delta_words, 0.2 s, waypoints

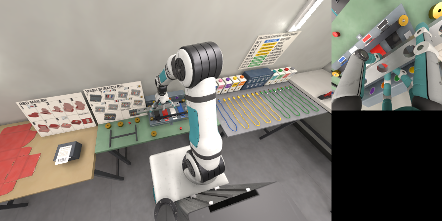R -29 700 542, -2 100 1, -23 -1 97, 33, tips 0 -31 146, 97 -34 141, 11 18 146, -11 18 146, -95 -34 142. Base. Head -14 54. Camera 837, 0 81 58, 100 0 0

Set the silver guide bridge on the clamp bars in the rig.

R right 36 up 1 away 14 tipaway 0 close 15t500531481i499502501m506473488r492474489l501503501 B500500500
